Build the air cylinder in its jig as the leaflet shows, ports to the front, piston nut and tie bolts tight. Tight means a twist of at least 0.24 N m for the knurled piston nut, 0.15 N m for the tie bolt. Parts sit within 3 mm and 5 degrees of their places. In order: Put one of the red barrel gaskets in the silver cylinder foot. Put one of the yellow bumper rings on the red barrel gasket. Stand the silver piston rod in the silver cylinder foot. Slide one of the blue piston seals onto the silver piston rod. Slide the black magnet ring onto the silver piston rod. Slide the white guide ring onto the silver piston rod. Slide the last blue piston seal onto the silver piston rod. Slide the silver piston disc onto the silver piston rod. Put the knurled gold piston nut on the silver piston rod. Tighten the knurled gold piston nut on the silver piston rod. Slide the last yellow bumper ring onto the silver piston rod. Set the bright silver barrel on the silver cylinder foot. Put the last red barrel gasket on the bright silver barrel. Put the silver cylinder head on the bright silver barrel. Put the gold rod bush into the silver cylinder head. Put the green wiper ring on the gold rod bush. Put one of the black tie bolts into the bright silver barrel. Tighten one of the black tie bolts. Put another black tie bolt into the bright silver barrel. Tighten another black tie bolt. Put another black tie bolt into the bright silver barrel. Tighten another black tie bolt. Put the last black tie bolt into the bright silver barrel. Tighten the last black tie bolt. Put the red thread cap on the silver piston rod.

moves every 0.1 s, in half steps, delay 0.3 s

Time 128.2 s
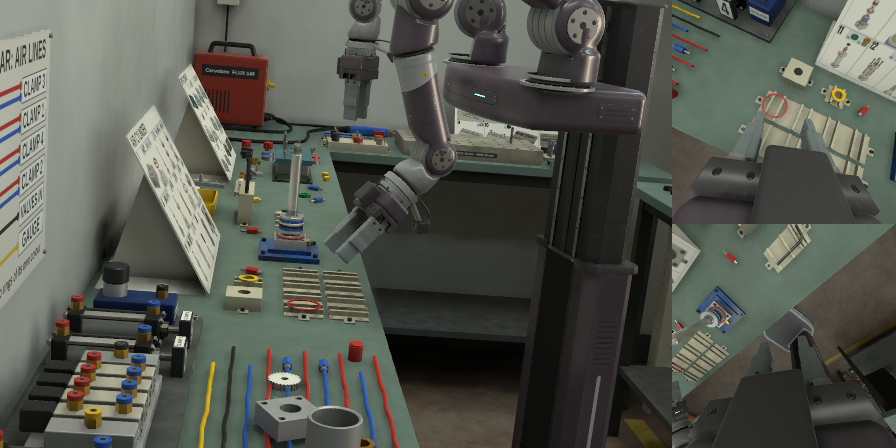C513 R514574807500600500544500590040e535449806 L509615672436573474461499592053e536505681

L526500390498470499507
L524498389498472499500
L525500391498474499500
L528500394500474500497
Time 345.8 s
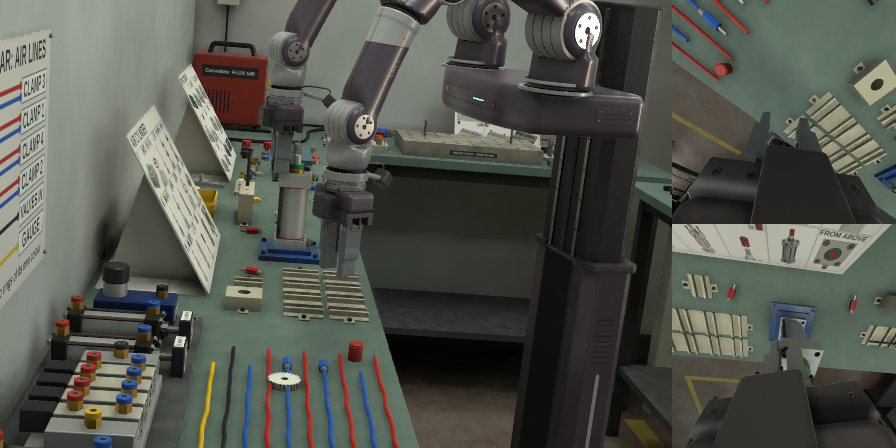C513 R479596754500600500475500597012e514481773 L509614649500600500442500582039e539497670

hold
R499498504
hold
R499498504500490500515
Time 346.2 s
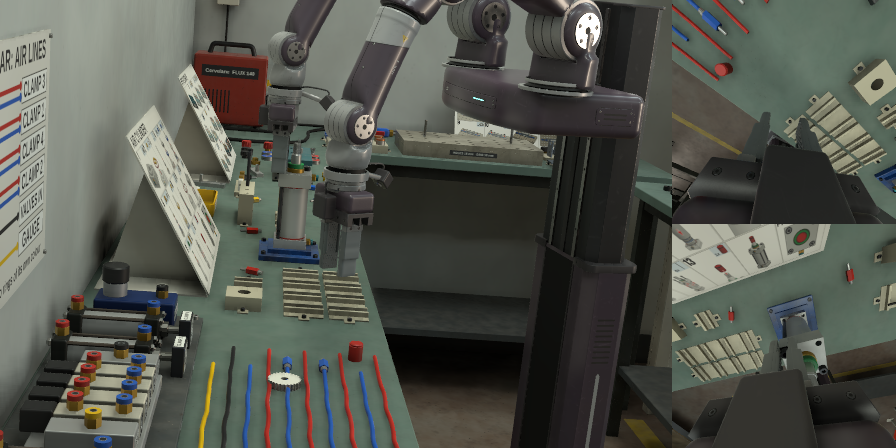C513 R479596755500600500505500600012e514481773 L509614649500600500442500582039e539497670

R500496500500450500505
R503498495500406500500
R507498493500388500500
R509498494500386500500
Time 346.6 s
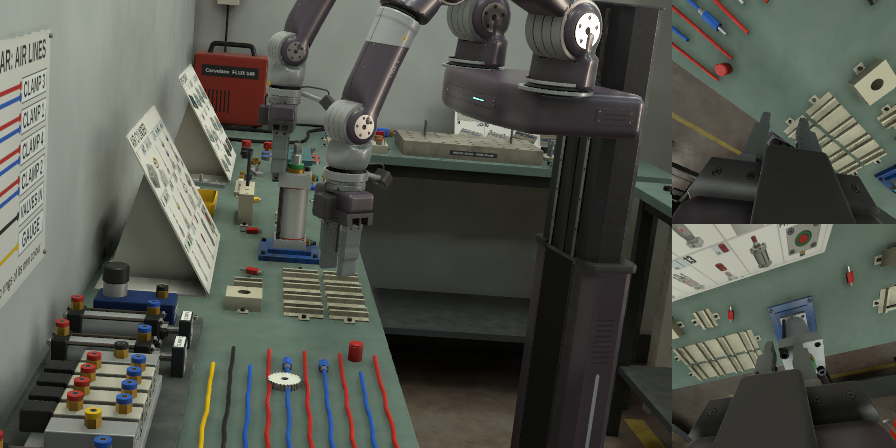C513 R478596755500600500488500599026e514481773 L509614649500600500442500582039e539497670

R509498497500386500500
R510500499500386500500
R510500499499388502500
R509498501499398502500
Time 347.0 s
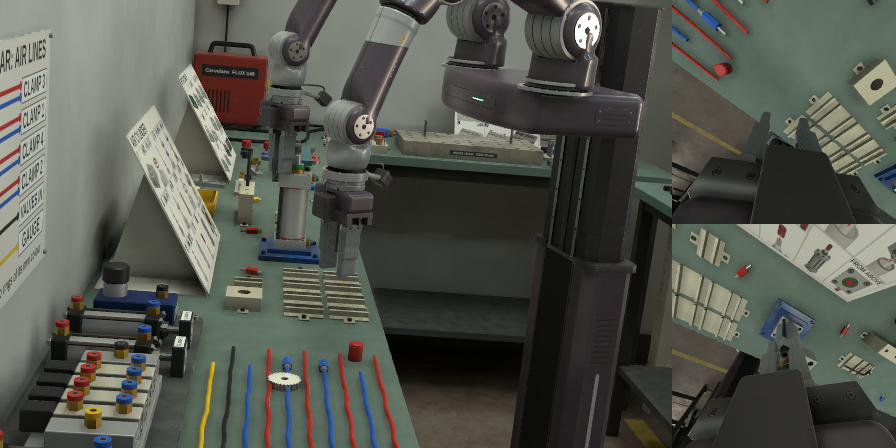C513 R480596753500600500416500555017e515481772 L509614649500600500442500582039e539497670

R506498502500436500500
R503498502500484500483
R498498503500544500500
R494498506500592500500
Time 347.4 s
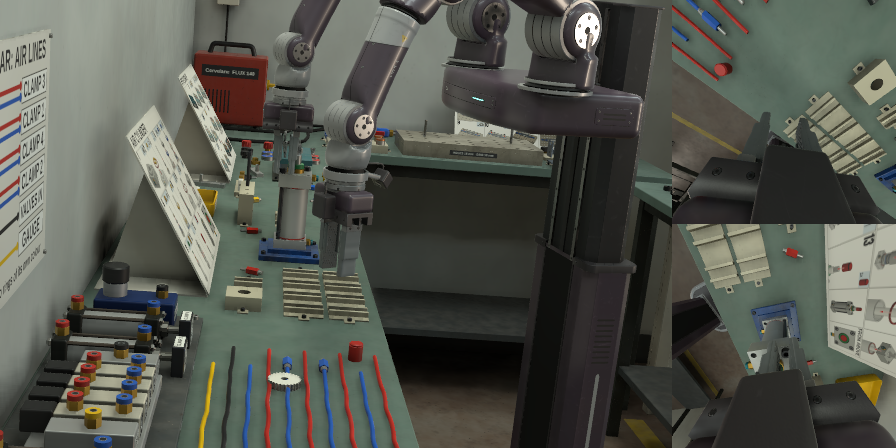C513 R481596753500600500401500490017e516480772 L509614649500600500442500582039e539497670

R493498507500612500500
R492498509500616500500
R493498510500616500500
R495498511500614500500
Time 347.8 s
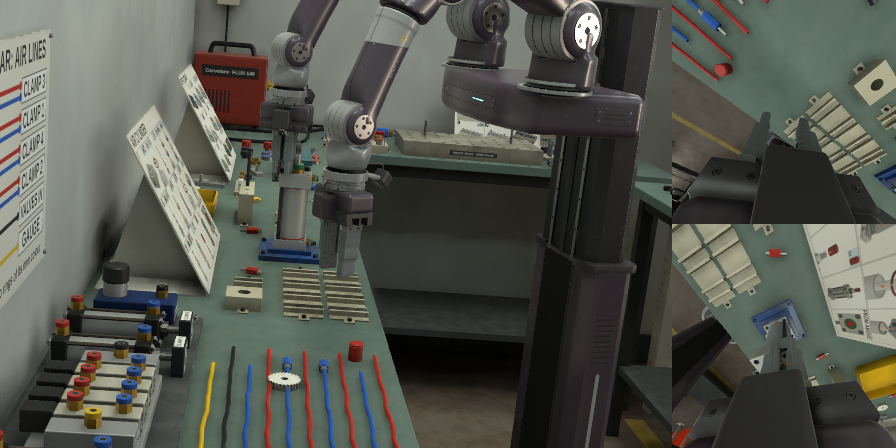C513 R480596753500600500405500531012e515481772 L509614649500600500442500582039e539497670

R495498511500612500500
R498498511502604501500
R499496509502566501500
R498496506499518502515
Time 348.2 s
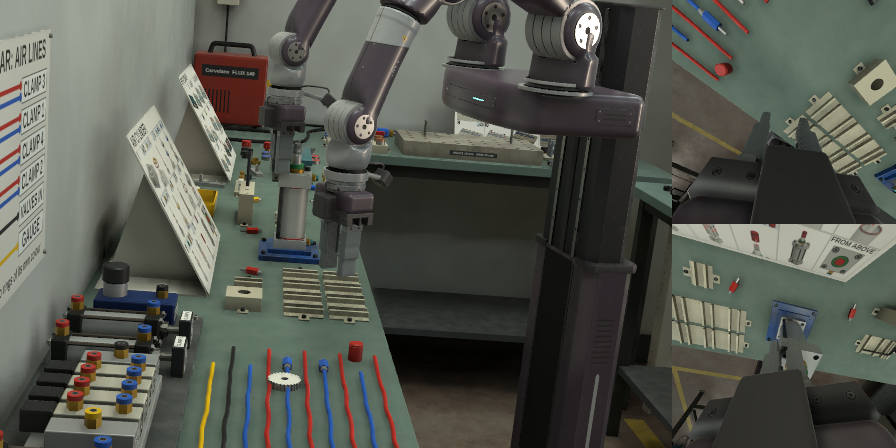C513 R479596754500600500463500593012e514481773 L509614649500600500442500582039e539497670

R499498502499458502506
R501498496502410501500
R504498493502390501500
R507498493500386500500
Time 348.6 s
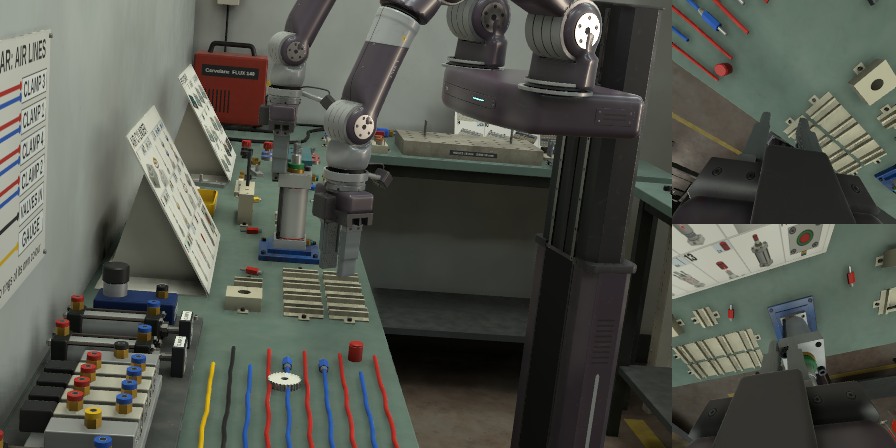C513 R479596755500600499496501600026e514481774 L509614649500600500442500582039e539497670

R511500495500386500500
R511500498500386500500
R510498499500388500500
R509498501500398500500
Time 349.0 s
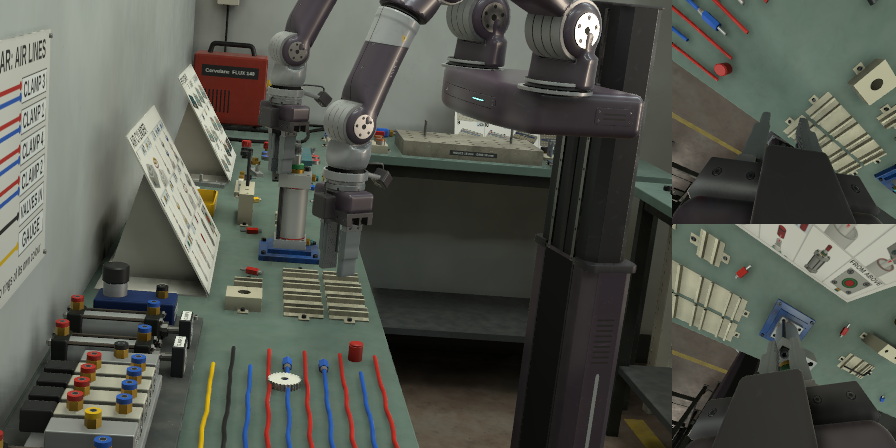C513 R480596753500600500416500554018e515481772 L509614649500600500442500582039e539497670

R505498503500436500500
R502498504500484500482
R498498503500544500500
R495498504500592500500
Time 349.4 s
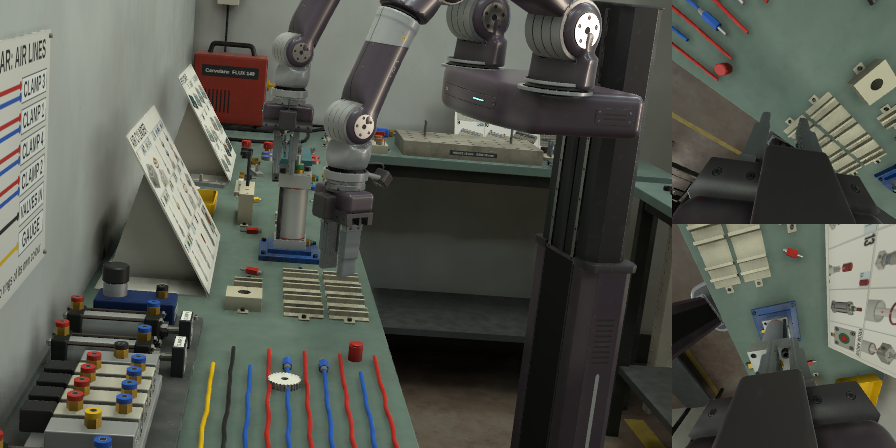C513 R481596753500600500401500490018e516481772 L509614649500600500442500582039e539497670

R494498506500612500500
R493498507500614500500
R494498508499614502500
R495498511499614502500
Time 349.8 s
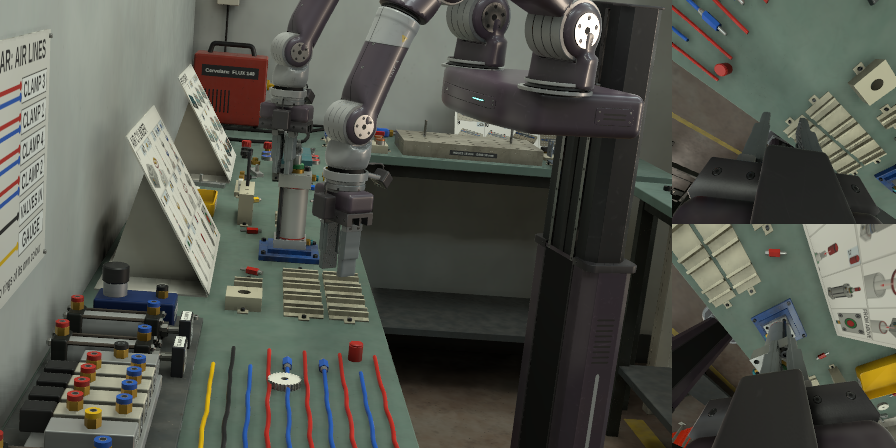C513 R480596753500600500409500542012e515481772 L509614649500600500442500582039e539497670

R495498511500610500500
R497498512500600500500
R498498511502564501500
R500498507502526501500
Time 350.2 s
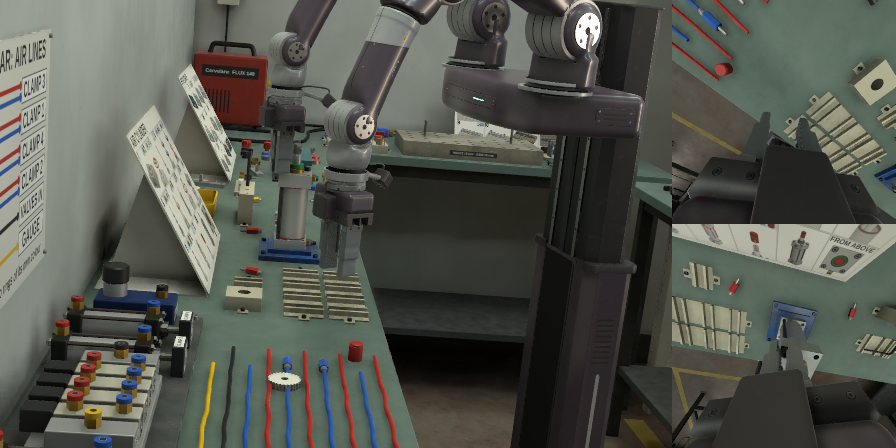C513 R479596754500600500464500593012e515481773 L509614649500600500442500582039e539497670

hold
hold
hold
hold
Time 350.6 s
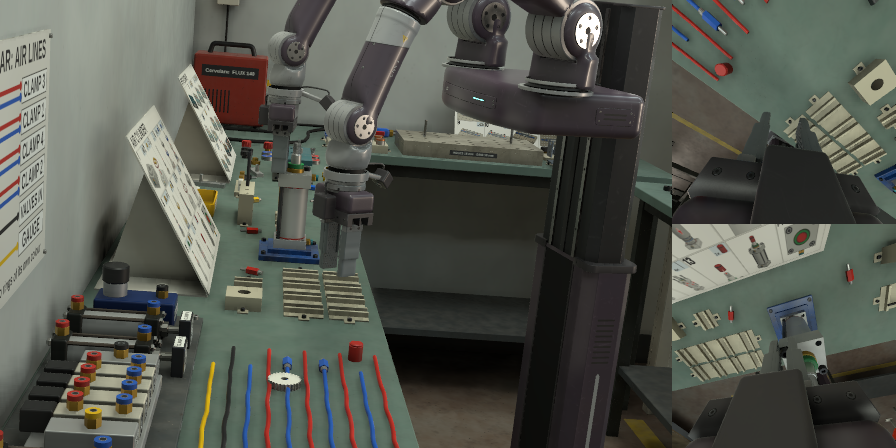C513 R479596755500600500504500600012e514481774 L509614649500600500442500582039e539497670

R500498500500450500515
R501498496500400500505
R504500493502384501500
R507498493502384501500
R511498495500386500500
R511498498500388500500
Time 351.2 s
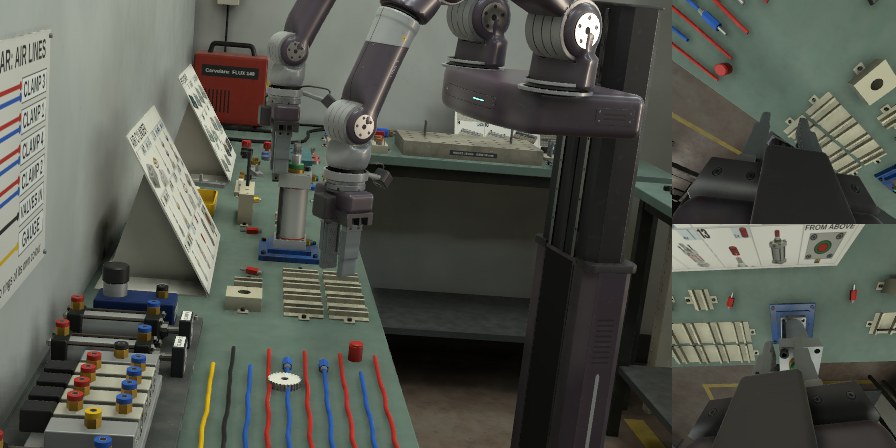C513 R479596754500600500468500595026e514481773 L509614649500600500442500582039e539497670

R510498499500390500500
R509498501500398500500
R508498503500436500500
R503498502500484500483
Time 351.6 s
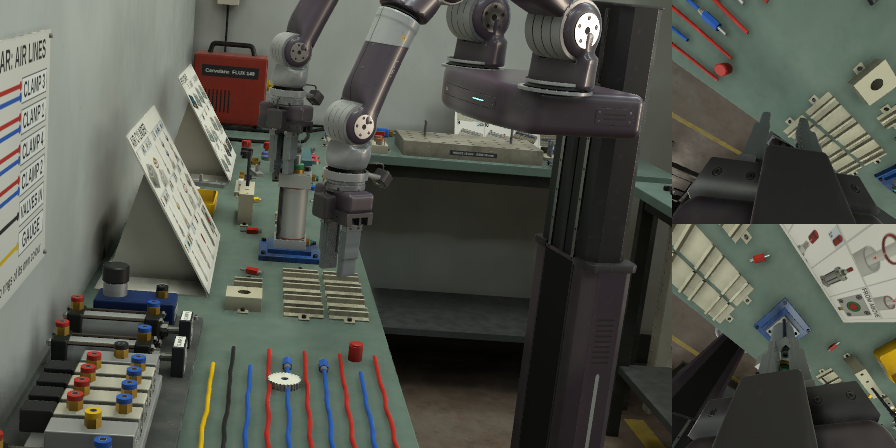C513 R480596753500600500403500525017e515481772 L509614649500600500442500582039e539497670

R498498503500542500500
R494498506500592500500
R491498506500612500500
R492498509499616502500
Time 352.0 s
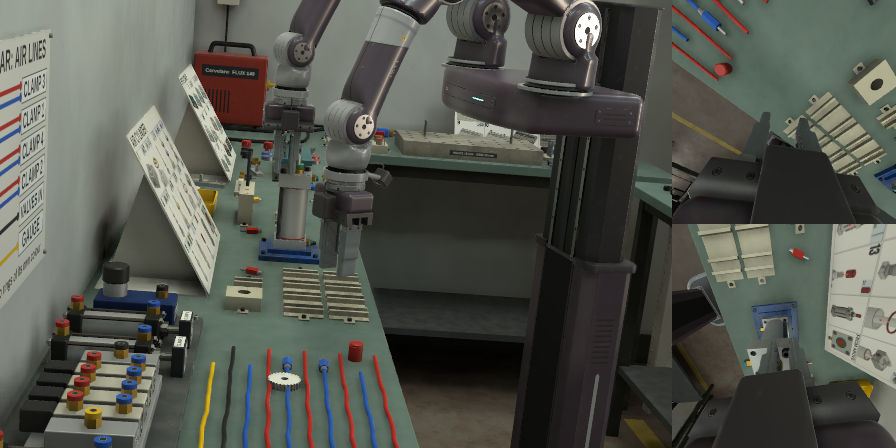C513 R481596753500600500400500492012e516481772 L509614649500600500442500582039e539497670

R493496510499616502500
R493496510500616500500
R495498511500612500500
R497496512499602502500
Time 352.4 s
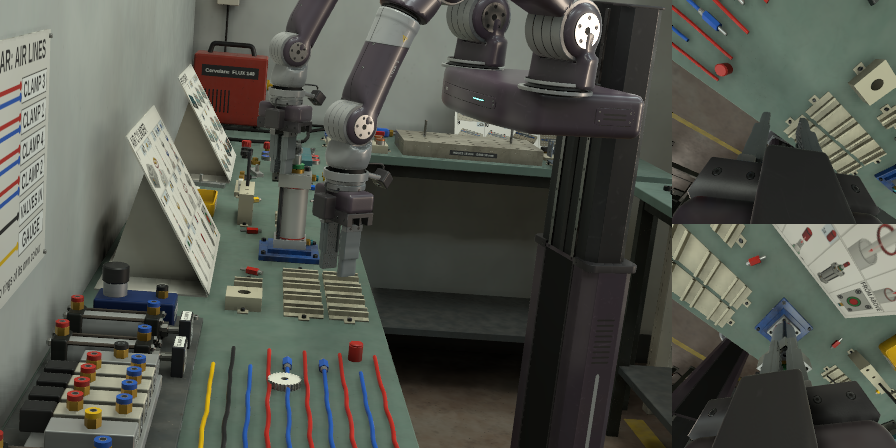C513 R480596753500600500420500560012e515481772 L509614649500600500442500582039e539497670

R499498509501566503500
R498498506502518501514
R499498502500458500506
R502498497500410500500
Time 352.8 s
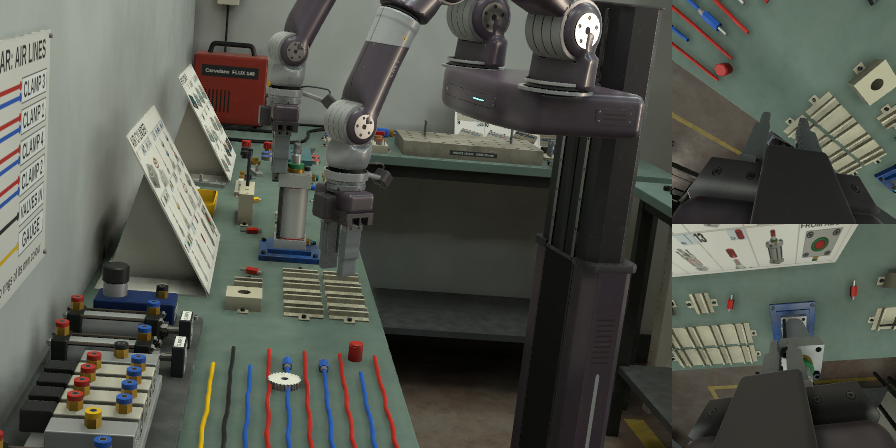C513 R479596755500600499492501600012e514481774 L509614649500600500442500582039e539497670

R507498493500390500500
R507498493500386500500
R509498494502386501500
R511498498502386501500
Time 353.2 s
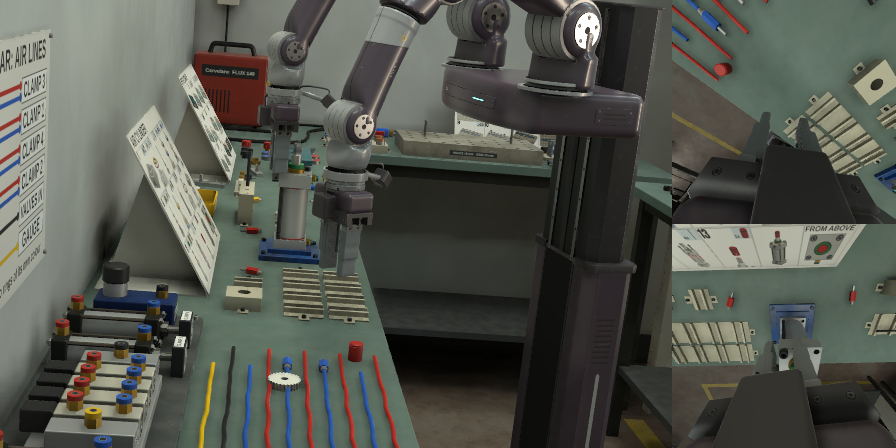C513 R479596754500600500457500590026e515481773 L509614649500600500442500582039e539497670

R512498501500388500500
R509498501500398500500
R506498502500436500500
R503498502500484500482
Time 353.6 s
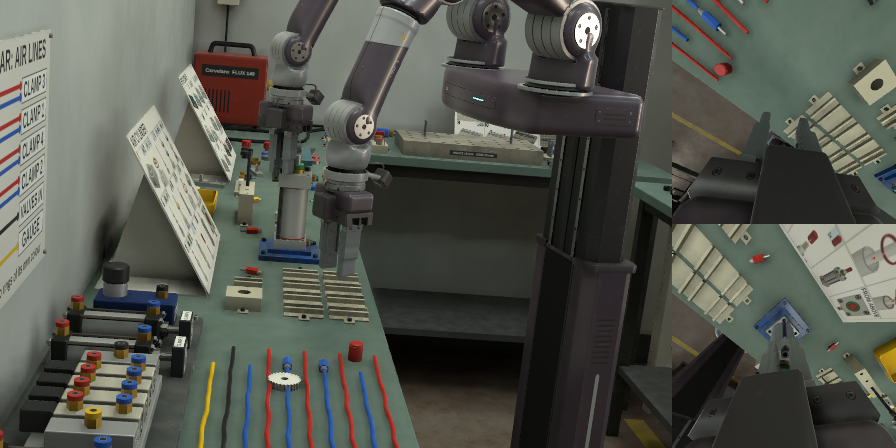C513 R480596753500600501406500535018e515481772 L509614649500600500442500582039e539497670

R498498503500544500500
R495498504500592500500
R494498506499610502500
R494498508499614502500
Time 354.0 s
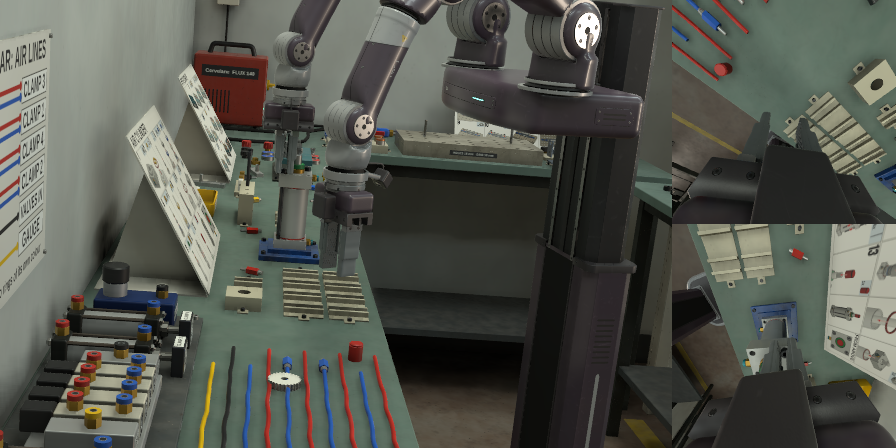C513 R481596753500600500400500492012e516481772 L509614649500600500442500582039e539497670

R495498511500616500500
R495498511500614500500
R497498512500610500500
R499498512500600500500
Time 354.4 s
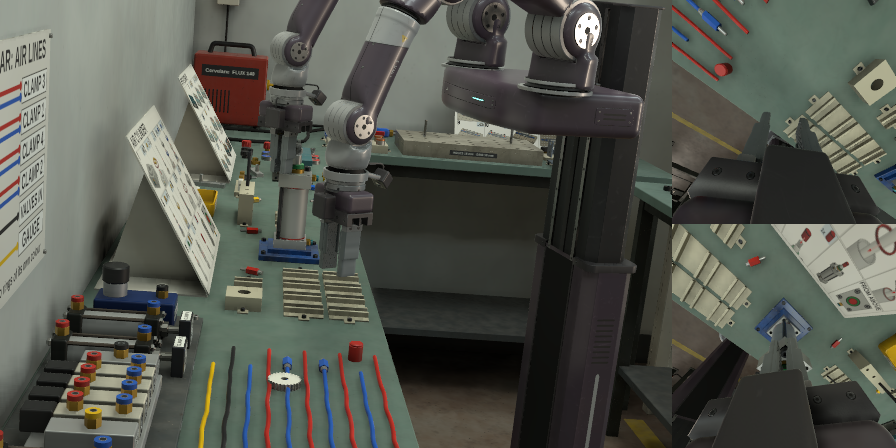C513 R479596753500600500428500569012e515481773 L509614649500600500442500582039e539497670

R499498509500564500500
R500498507500526500500
hold
hold
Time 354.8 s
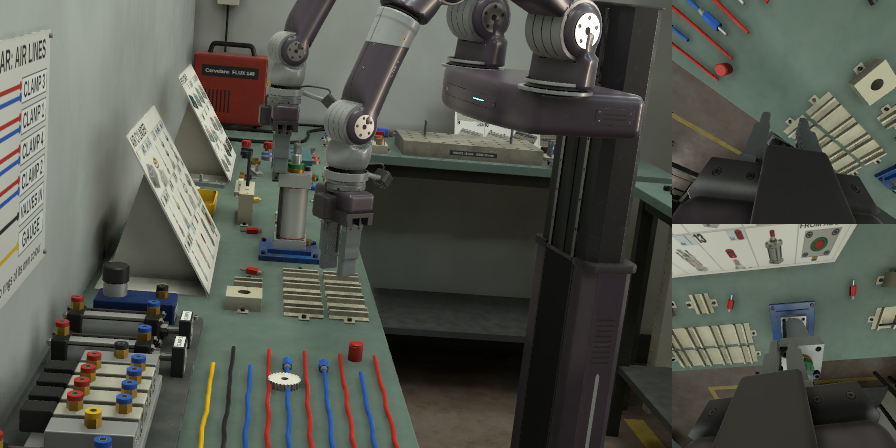C513 R479596755500600500492500600012e514481773 L509614649500600500442500582039e539497670

hold
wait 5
R500498500501450503515
R502498497501400503506
R504500493502386501500
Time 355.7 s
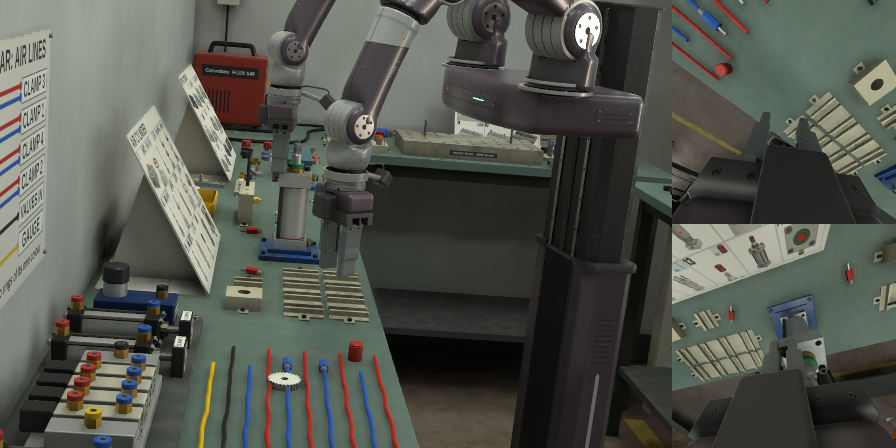C513 R479596755500600500504500600012e514481774 L509614649500600500442500582039e539497670

R507500493500386500500
R509498494500386500500
R509498497502386501500
R510498499502388501500
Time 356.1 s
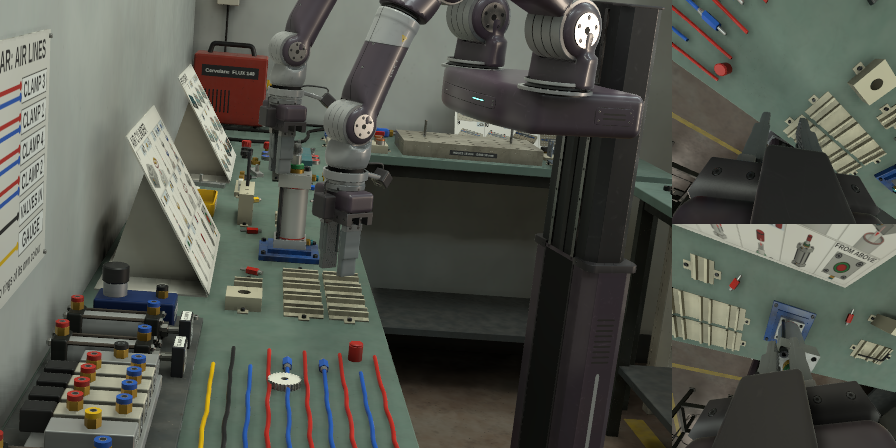C513 R479596754500600500430500572018e515481773 L509614649500600500442500582039e539497670

R511498502500398500500
R508498503500436500500
R503498502500484500482
R496498502500544500500
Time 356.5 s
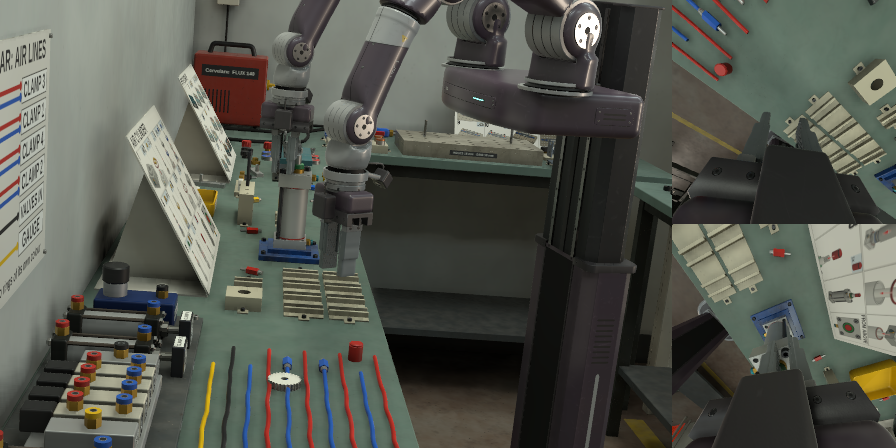C513 R481596753499600500400499504018e516481772 L509614649500600500442500582039e539497670

R493498503500592500500
R494498506500610500500
R494498508500614500500
R493498510499616502500
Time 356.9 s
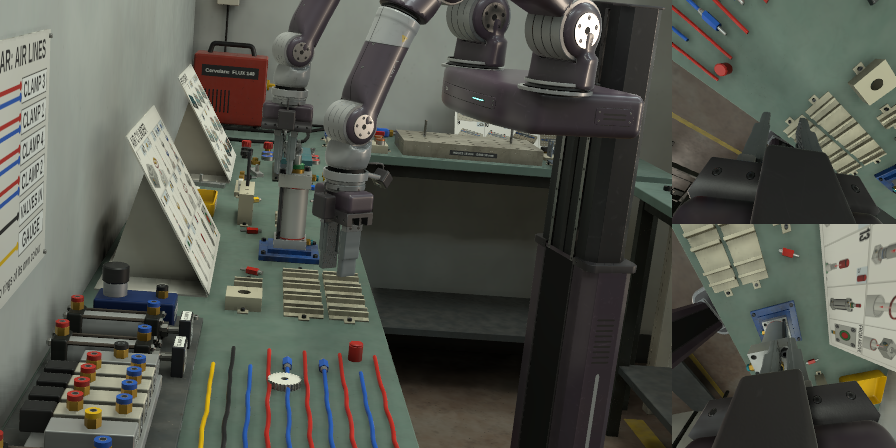C513 R481596753500600500401500511012e516481772 L509614649500600500442500582039e539497670

R495498511499614502500
R497498512500610500500
R498498513500602500500
R498498511500564500500
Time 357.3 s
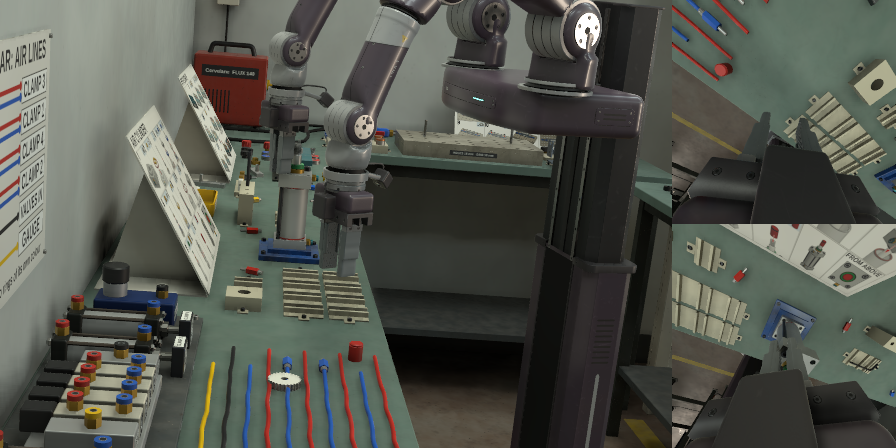C513 R479596754500600500445500584012e515481772 L509614649500600500442500582039e539497670

R500498507500516500515
R502498501501458503505
R502498497502408501500
R504498493500388500500
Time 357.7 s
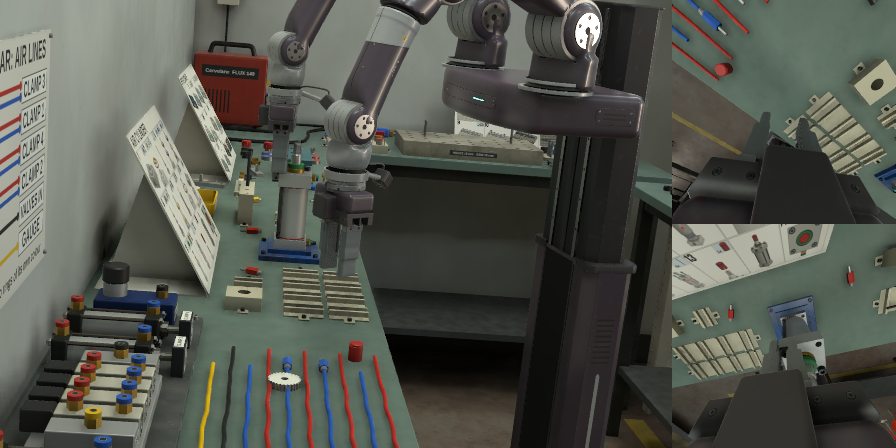C513 R479596755500600500501500600024e514481774 L509614649500600500442500582039e539497670

R509500494500386500500
R509500497500386500500
R509498497500386500500
R510500499500388500500
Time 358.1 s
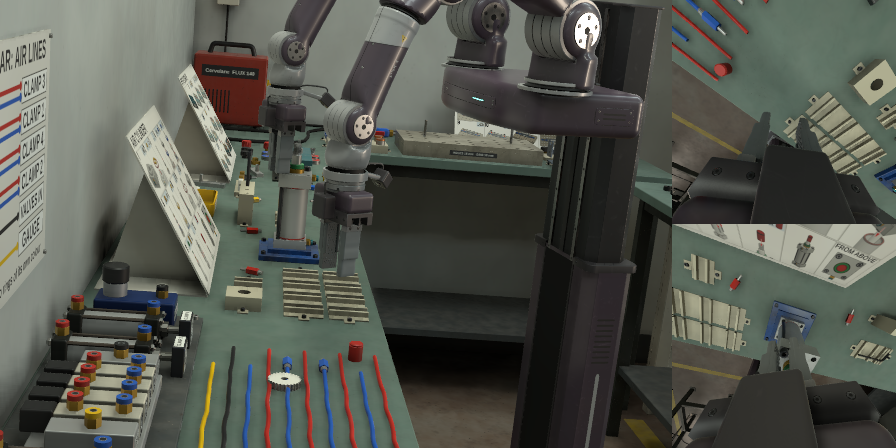C513 R479596754500600500430500572017e515481773 L509614649500600500442500582039e539497670

R509500501500398500500
R506498502500436500500
R503498502500484500483
R499498502499544502500
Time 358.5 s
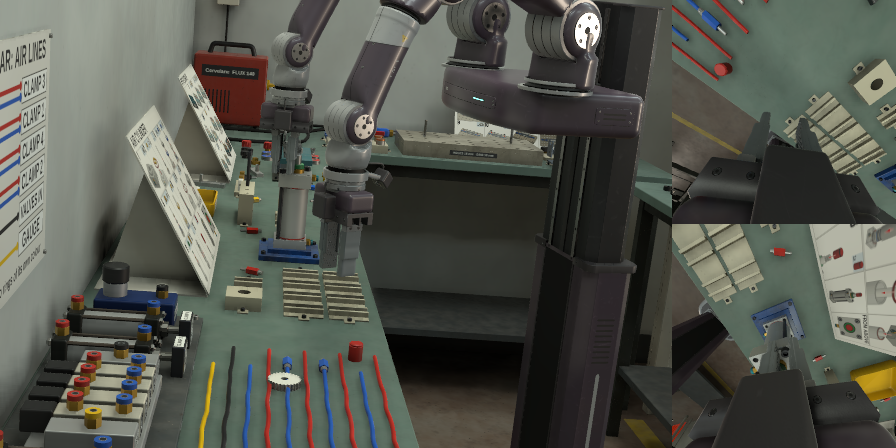C513 R481596753500600500400500504017e515481772 L509614649500600500442500582039e539497670

R495498504500592500500
R494498506500610500500
R493498507500614500500
R493496510500616500500
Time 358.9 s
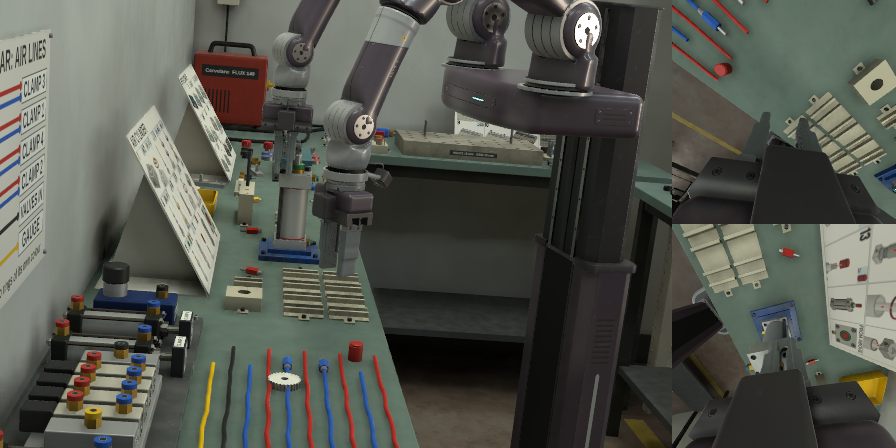C513 R480596753500600500402500521012e515481772 L509614649500600500442500582039e539497670

R493496510499614502500
R495496511499610502500
R497496512500602500500
R496496509502564501500
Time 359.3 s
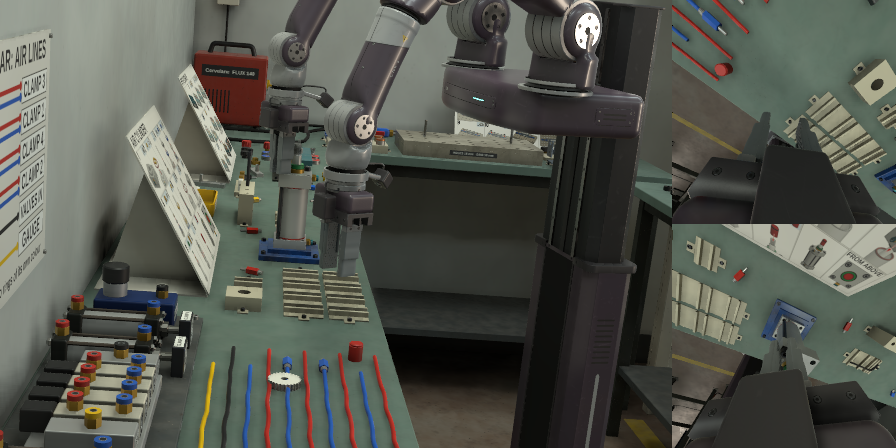C513 R479596754500600500454500589012e514481773 L509614649500600500442500582039e539497670

R498496506502524501500
hold
hold
hold
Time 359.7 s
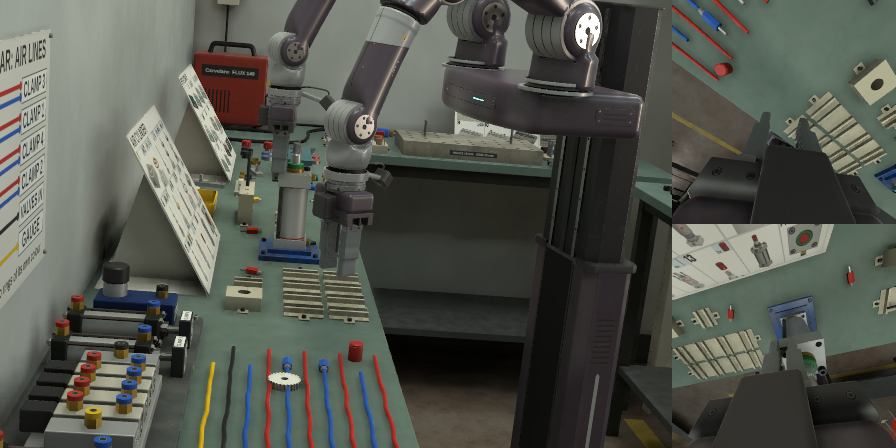C513 R479596755500600500503500600012e514481774 L509614649500600500442500582039e539497670

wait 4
R500496500500454500515
R502496497502408501506
R505498496502392501500
R509500497500390500500
R510500499500394500500
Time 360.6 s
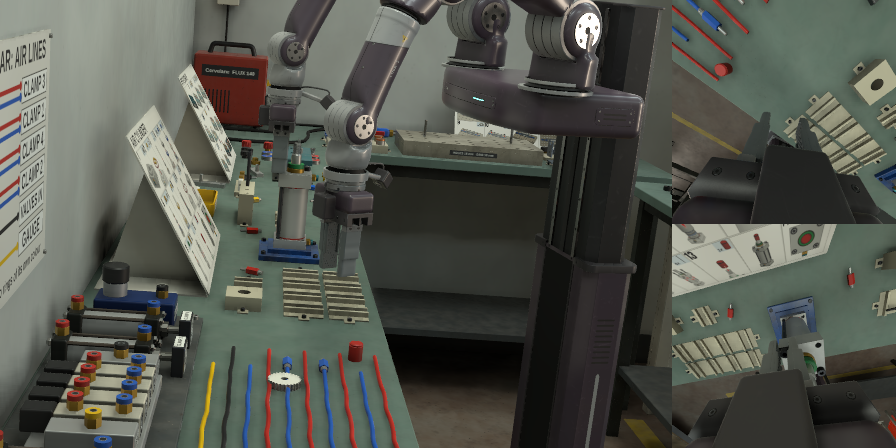C513 R479596755500600500490500599027e514481774 L509614649500600500442500582039e539497670

R507498500500398500500
R507498500500408500500
R506498502500426500500
R503498502500456500500
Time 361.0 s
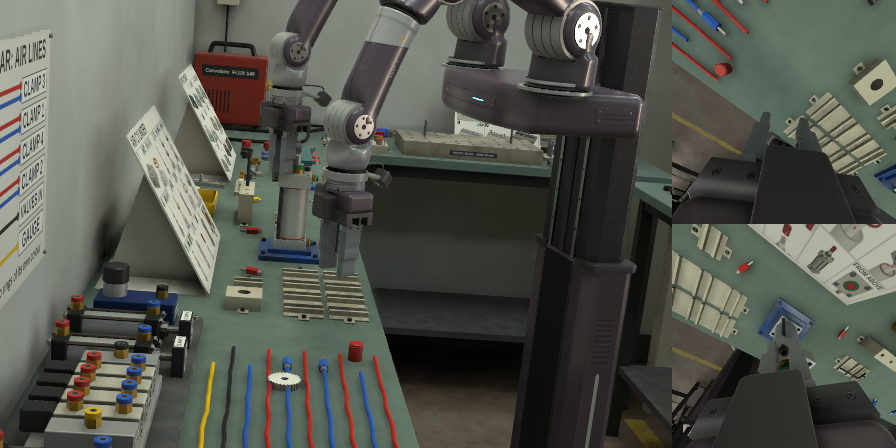C513 R480596754500600500420500560018e515481773 L509614649500600500442500582039e539497670

R503498502500486500482
R501498503500526500500
R498498503500554500500
R499498504499540502500
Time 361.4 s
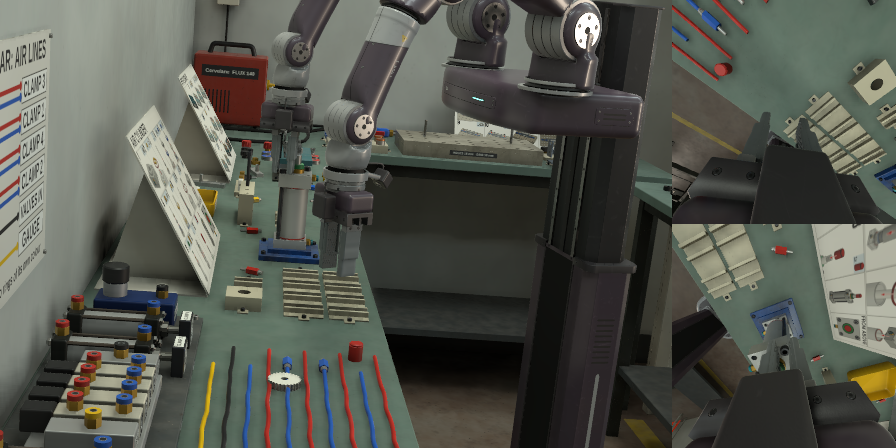C513 R481596754500600500400500508018e515481772 L509614649500600500442500582039e539497670

R501498503499514502500
hold
hold
hold
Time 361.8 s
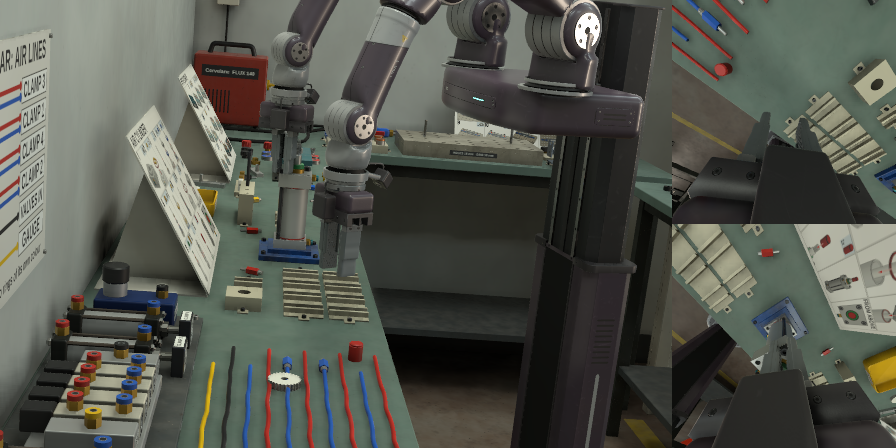C513 R480596754499600500406500533012e515481773 L509614649500600500442500582039e539497670

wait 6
R499498504500538500500
R499498504500570500500
R499498504500550500500
hold
